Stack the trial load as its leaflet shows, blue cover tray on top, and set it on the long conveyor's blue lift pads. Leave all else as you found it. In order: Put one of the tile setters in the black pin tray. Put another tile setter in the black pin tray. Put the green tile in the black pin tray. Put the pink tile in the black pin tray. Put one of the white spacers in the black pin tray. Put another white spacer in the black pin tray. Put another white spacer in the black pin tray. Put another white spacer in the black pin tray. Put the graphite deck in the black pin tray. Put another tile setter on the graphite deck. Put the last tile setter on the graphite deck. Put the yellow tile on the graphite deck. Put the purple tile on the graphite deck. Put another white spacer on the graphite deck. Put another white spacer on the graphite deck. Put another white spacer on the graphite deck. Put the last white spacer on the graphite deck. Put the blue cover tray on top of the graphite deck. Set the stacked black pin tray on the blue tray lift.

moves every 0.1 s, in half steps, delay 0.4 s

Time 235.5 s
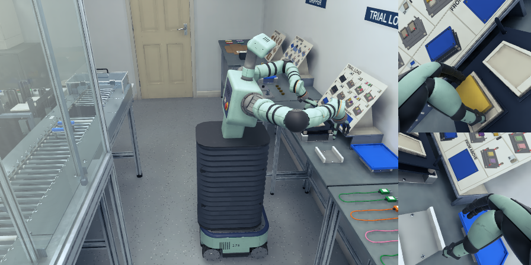C528 R668684581500600500583500555066t513500605i518578605m503578605e592633521 L661695664502600500400502498065t513498605i518421606m504420605e636641738

Lt501488500i499508501m500506500
Lt500496500i500503500m500502500
Lt500501500i500499500m500499500
Lt500501500i500498500m500498500
Lt500501500i500498500m500498500
Lt500502500i500498500m500497500
Lt500505500i500496500m500496500
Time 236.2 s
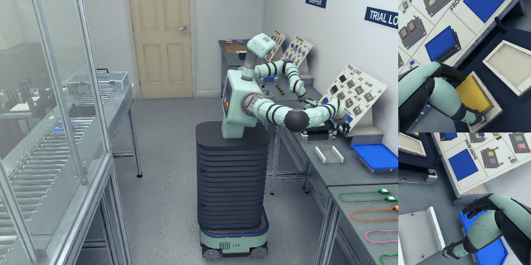C528 R668684581500600500583500555066t513500605i518578605m503578605e592633521 L661695664502600500400502498066t513499605i518421606m504420605e636641739

Lt500505500
Lt500504500
hold
Lt500501500
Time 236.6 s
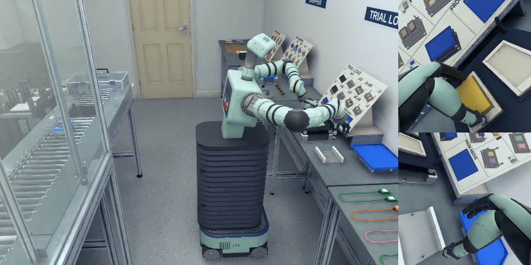C528 R668684581500600500583500555066t513500605i518578605m503578605e592633521 L661695664502600500400502498070t513501604i518418606m504418605e636641739

hold
hold
L497490503501504498500
L496482510500508500500
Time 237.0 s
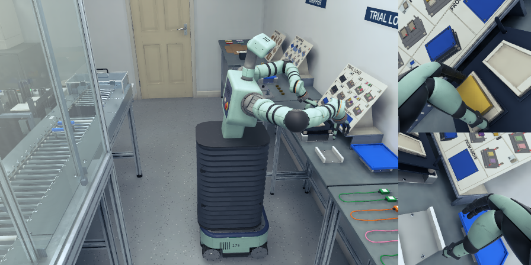C528 R668684581500600500583500555066t513500605i518578605m503578605e592633521 L661695664502600500400502498079t512507604i518415605m504415605e636641739

L496476526500516500500
L496472544500528500500
L497476561499542502500
L495480573500552500500
L491488574498554499500
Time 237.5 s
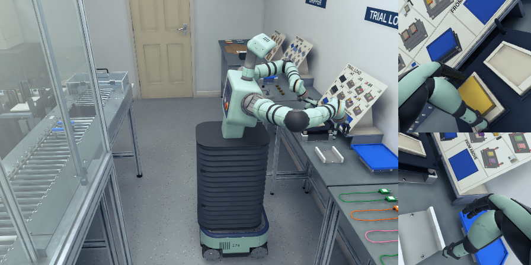C528 R668684581500600500583500555066t513500605i518578605m503578605e592633522 L661693665502600500400502501080t512507604i518415605m504415605e636640740

L489498570498554499500
L483514562500554500500
L474530554500554500500
L470542550500556500500
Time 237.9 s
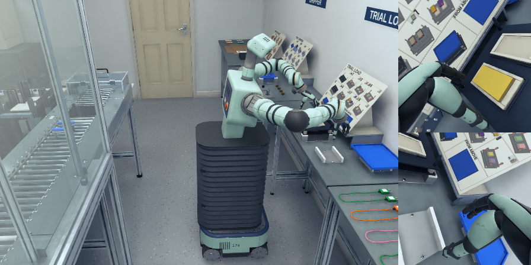C528 R668684581500600500583500555066t513500605i518578605m503578605e592633521 L660688677502600500405501531080t512507604i518415605m504415605e624642759

L468548549502556501500
L465550546500554503500
L465550546499554502500
L468548543500552500500
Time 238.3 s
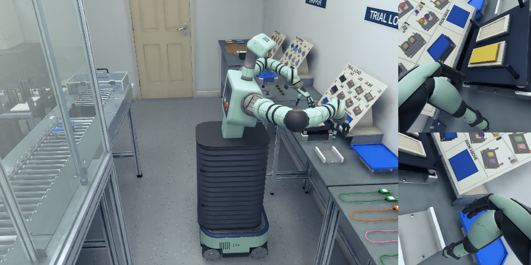C528 R668684581500600500583500555066t513500605i518578605m503578605e592633521 L657692691502600499425502567080t512507604i518415605m504415605e607643774

L472542539500548500500
L478530528500536500500
L484518518500522500500
L491508508503512500500
